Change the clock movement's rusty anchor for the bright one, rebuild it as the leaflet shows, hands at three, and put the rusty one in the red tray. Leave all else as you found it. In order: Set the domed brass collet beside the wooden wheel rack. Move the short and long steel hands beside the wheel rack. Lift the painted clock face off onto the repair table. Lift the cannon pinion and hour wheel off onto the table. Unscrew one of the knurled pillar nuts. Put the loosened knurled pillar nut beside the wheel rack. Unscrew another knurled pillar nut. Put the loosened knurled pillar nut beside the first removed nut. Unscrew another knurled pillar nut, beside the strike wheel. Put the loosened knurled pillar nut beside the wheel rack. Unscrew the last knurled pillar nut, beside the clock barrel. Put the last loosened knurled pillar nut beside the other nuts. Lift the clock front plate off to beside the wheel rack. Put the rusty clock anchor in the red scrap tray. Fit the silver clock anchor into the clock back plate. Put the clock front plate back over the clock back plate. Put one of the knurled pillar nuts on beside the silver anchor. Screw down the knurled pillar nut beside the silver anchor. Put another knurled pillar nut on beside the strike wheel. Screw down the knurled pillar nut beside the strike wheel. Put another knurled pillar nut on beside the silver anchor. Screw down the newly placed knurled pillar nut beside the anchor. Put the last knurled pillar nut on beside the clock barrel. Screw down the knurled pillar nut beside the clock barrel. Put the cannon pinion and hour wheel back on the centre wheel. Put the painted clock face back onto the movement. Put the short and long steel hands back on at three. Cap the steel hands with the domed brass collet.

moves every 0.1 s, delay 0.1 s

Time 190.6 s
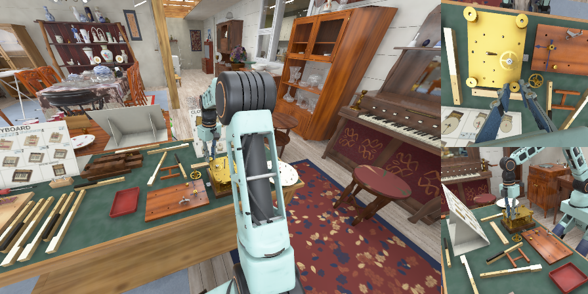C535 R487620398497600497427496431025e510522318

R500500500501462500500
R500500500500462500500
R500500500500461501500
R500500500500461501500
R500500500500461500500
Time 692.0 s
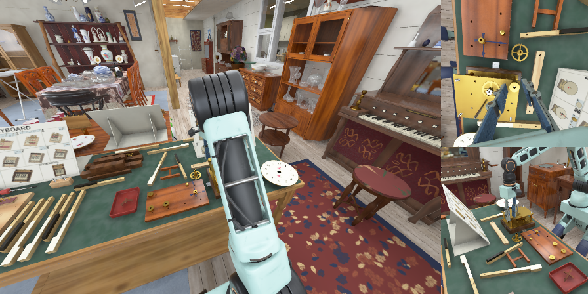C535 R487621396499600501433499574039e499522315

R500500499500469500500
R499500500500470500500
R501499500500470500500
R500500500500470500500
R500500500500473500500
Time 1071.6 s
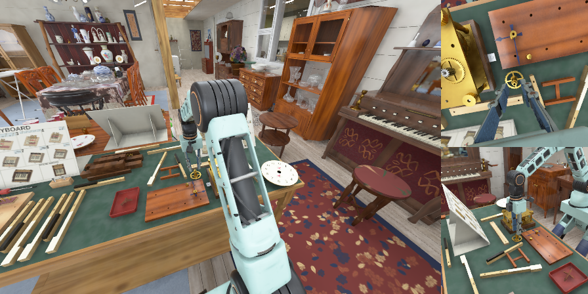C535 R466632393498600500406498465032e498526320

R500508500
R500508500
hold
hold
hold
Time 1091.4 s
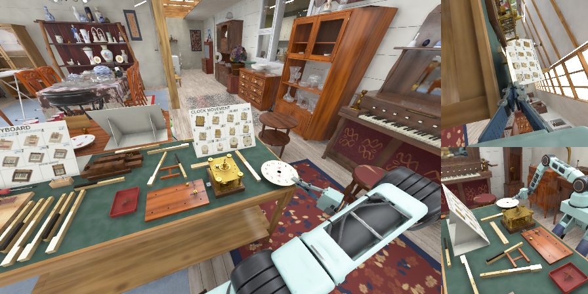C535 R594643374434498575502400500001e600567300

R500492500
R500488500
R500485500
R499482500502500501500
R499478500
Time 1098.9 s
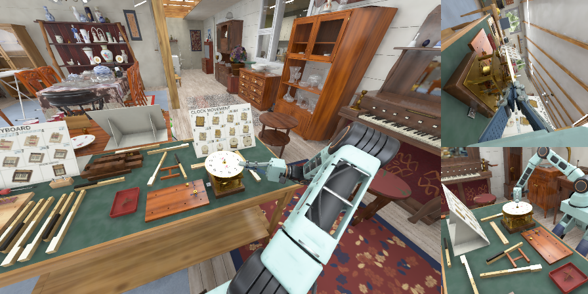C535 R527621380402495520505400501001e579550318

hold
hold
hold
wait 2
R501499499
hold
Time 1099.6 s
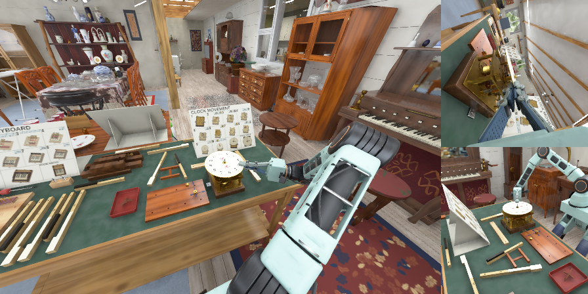C535 R527620380402495520505400501001e579549318

R501499499
hold
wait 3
R500500500
hold
R500501499
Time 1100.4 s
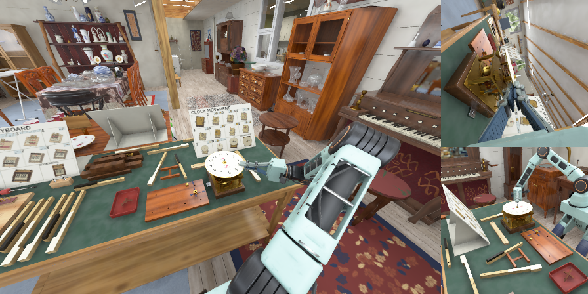C535 R528620380402495520505400501001e579549318

R500501499
R500502499
hold
R500499500500500501500
hold
hold
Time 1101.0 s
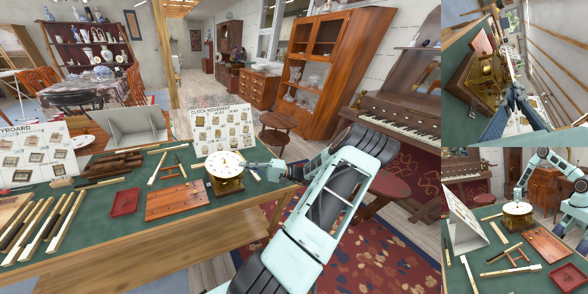C535 R528621380402495521505400500001e579550318

hold
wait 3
R500500499500500500500
hold
R500501499499500500500
R500501499499500499500
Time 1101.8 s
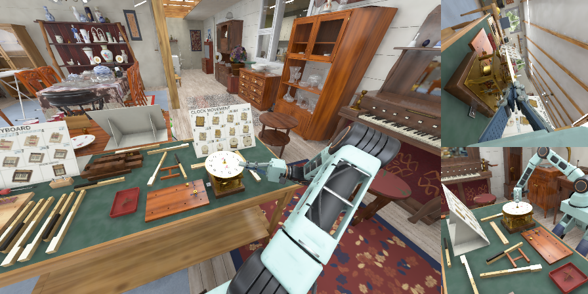C535 R528621380402495521505400500001e579549318

hold
R500502499
R500502500500499500500
hold
R499502499500500501500
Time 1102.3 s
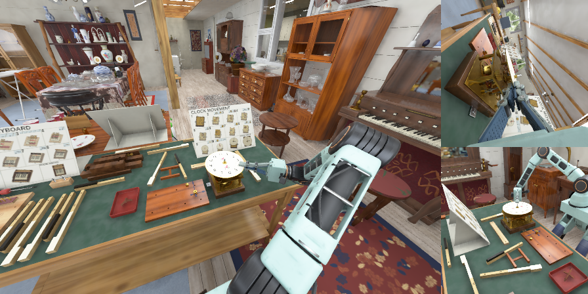C535 R528621380402496521504400500001e579550318

hold
R500501499
hold
R500501500
hold
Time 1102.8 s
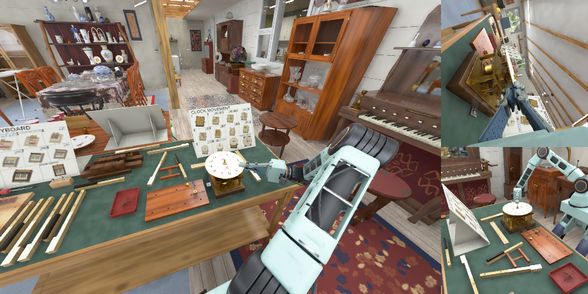C535 R528622380402495520505400500001e579550319

hold
hold
hold
R500500500500500499514
hold
R500501500500500499500
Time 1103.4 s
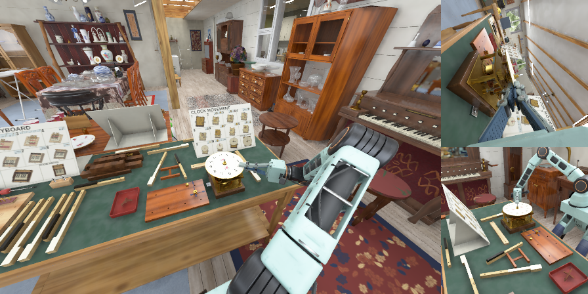C535 R528622380402497520504400501003e579550319

R500501500
R500500500500500499500
hold
R503500499
R505500498
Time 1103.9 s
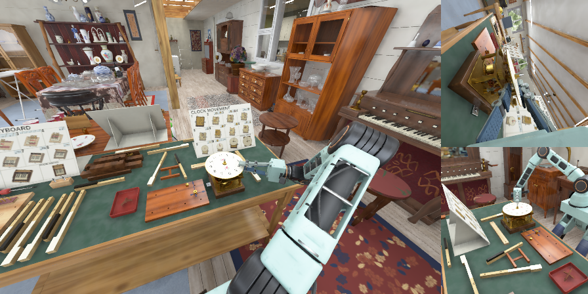C535 R528622380402498520502400501020e578549319

R508500497
R511500497
R514500497
R514500497
R514500497
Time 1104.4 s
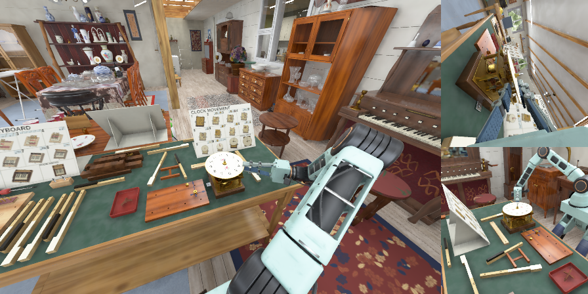C535 R533622379402498520502400501020e580550317

R514501498
R511500498
R507500499
R504500499
hold
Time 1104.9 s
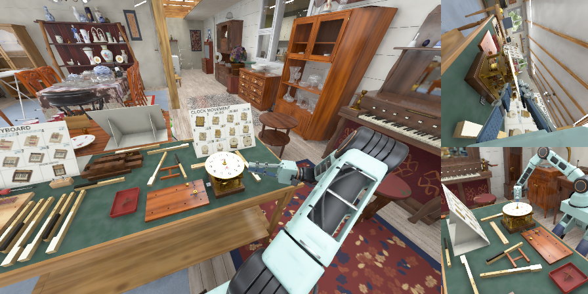C535 R539622378402498520502400501020e582551316

R500499500
hold
hold
hold
R501497500500500500512
R502492500
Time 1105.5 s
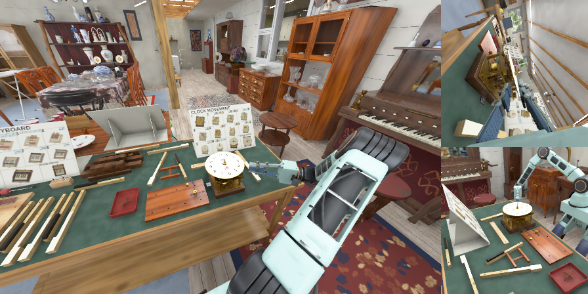C535 R540622377402498520502400501020e582551316

R503487500
R504483499
R504478498
R503474497
R499473494500498495500
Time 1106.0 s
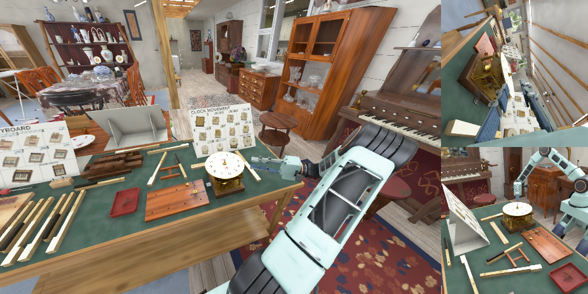C535 R541614377402498520502400501032e580546313

R494474492501496489500
R487479490501496486500
R482485488501496485500
R477491487502495485500
R474495487502495485500
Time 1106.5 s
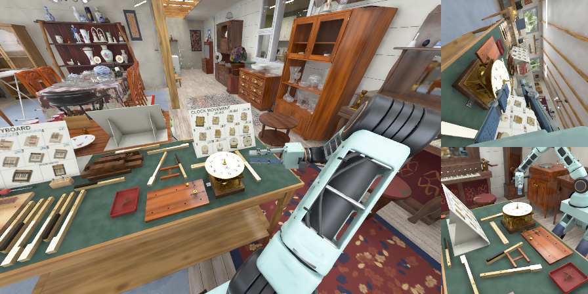C535 R537601372403518515482402499032e568529306

R474497488501495485500
R474497488501495484500
R475497488501495484500
R474497487501495484500
R474498487501495484500
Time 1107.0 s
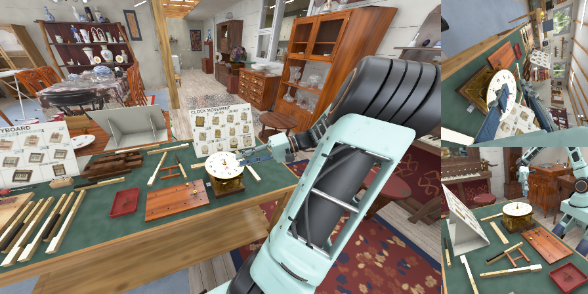C535 R524599366410543509457410494032e549515297

R474499489502496485500
R474500491502496485500
R473502492501495484500
R473504495501495484500
R472506497501496485500
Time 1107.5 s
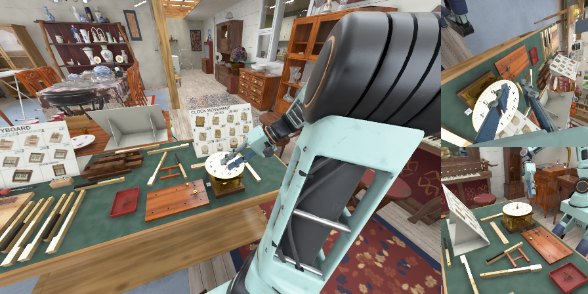C535 R509598360426567503433427487032e531507285

R472507499501496485500
R473509501501495484500
R474510502502495484500
R474510502502496485500
R473509502502496485500
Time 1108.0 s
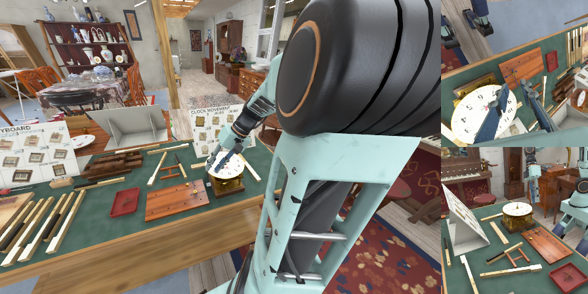C535 R494602360450586499416450479032e523506280

R474510502501496485500
R475511502501496485500
R475512502502496485500
R476516502502496484500
R480520501502496485500
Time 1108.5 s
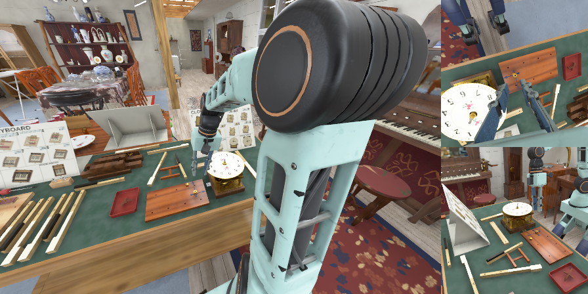C535 R479608361477597498407477471032e520507286

R486524501501497489500
R491525501501498493500
R495527502
R498529501
R500527500500500500500
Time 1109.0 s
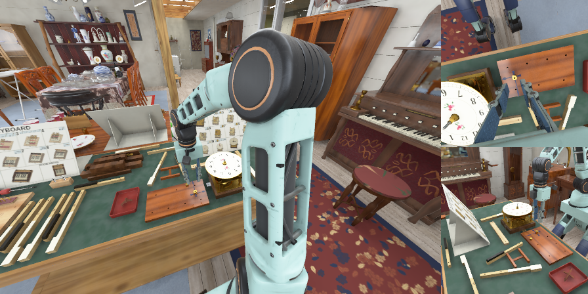C535 R471621362499600499406498465032e516511299

R500524499e501506513
R500520499
R500516500
R499510500
R500505500
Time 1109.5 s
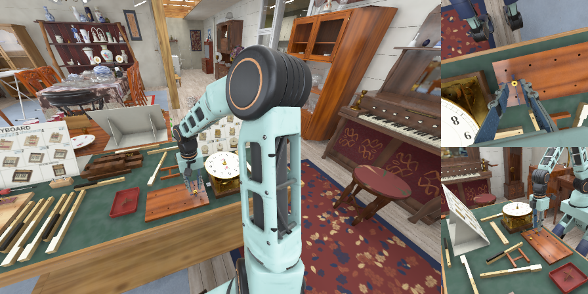C535 R470634362499600499406498465032e516514306

hold
hold
hold
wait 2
R500503501
R500506501
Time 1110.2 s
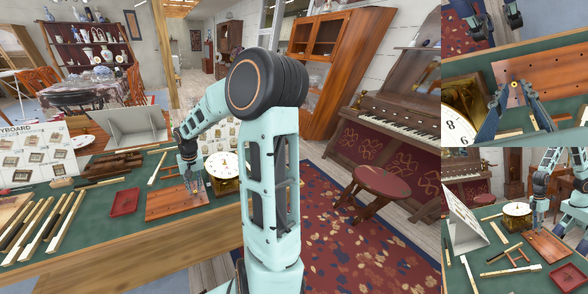C535 R470635362499600499406498465032e516515307

R500507500
R500507499
R500507500
R500507500
R500507500501499500500
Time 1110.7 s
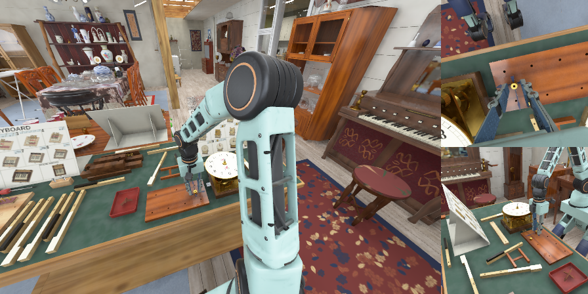C535 R470639362499600499406498465032e515516309

R500506500
R500504500500500500500
R500501500
hold
hold
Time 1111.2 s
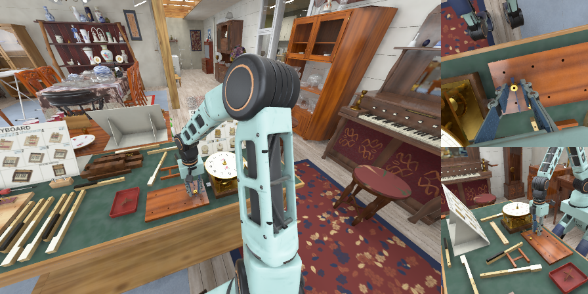C535 R470641362499600499406499465032e515517310

hold
R500500500500500500476
R500499500
hold
hold
hold
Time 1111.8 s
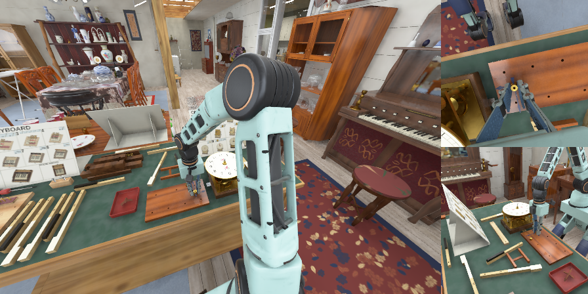C535 R470641362499600500406499465018e515516310

hold
hold
R500498500
R500496500
R500492501
R500490501
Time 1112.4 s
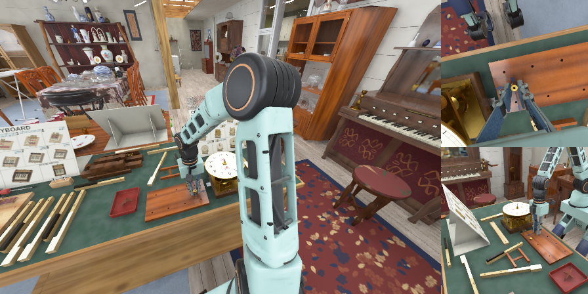C535 R470640362499600500406499465017e515516310

R500487500
R500484500
R500481500
R501478500
R501475500
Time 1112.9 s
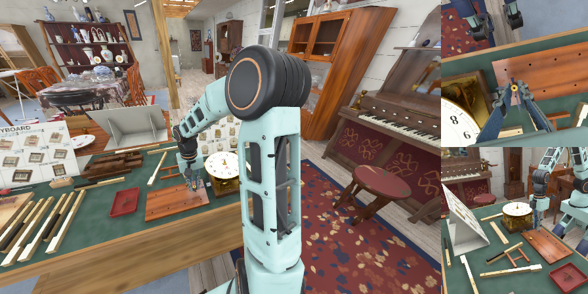C535 R470633362499600500406499465017e516514305

R500472500
R499471500
R500472500
R500474500
R501475501
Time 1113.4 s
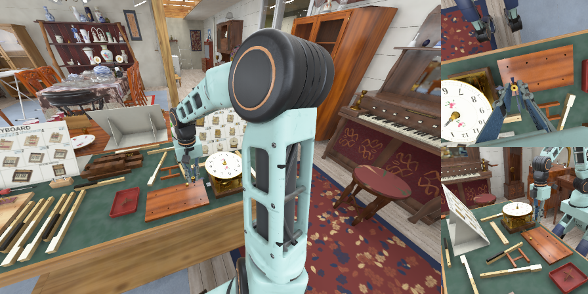C535 R470618362499600500406499465017e516510297

R502475502
R504474503
R508475506
R513479508
R518485511
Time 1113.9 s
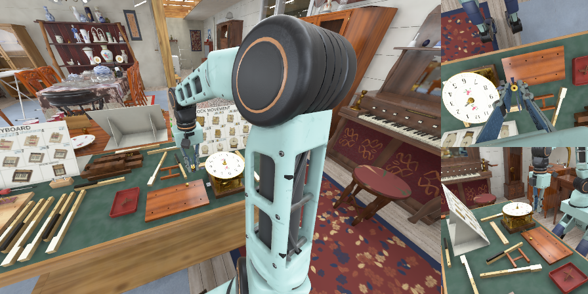C535 R472602364499600500406499465017e517509292

R521490513
R521496514
R522499515
R523499515500501500500
R524498514
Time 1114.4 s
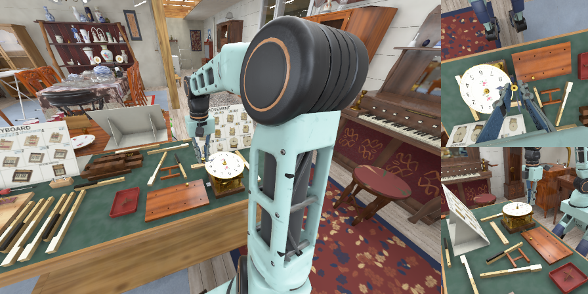C535 R483598370498600499406498465017e519509293

R523498513e509502507
R523499515
R522501516
R521502515
R521502513
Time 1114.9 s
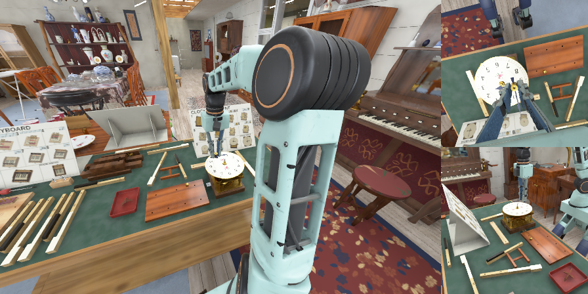C535 R496597379498600499406498466017e524510297

R518504511
R513507509
R510510507
R505511504
R501509501
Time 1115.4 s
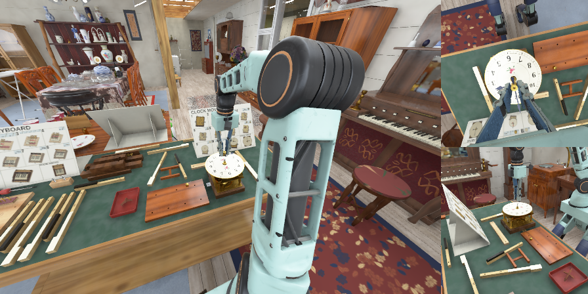C535 R505600384498600499406498466017e526512301

R500506499
R500504500
hold
hold
hold
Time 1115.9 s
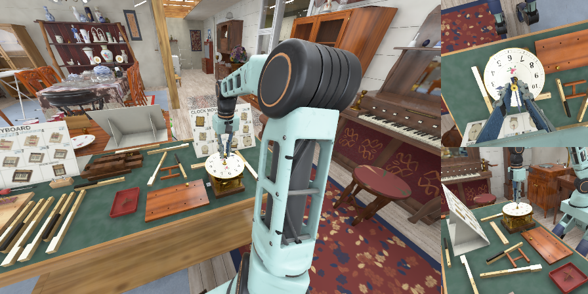C535 R506604385498600499406498466017e526512302

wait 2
R500500499
R499502499
R499503499
R500503499
R501502500
R501502500
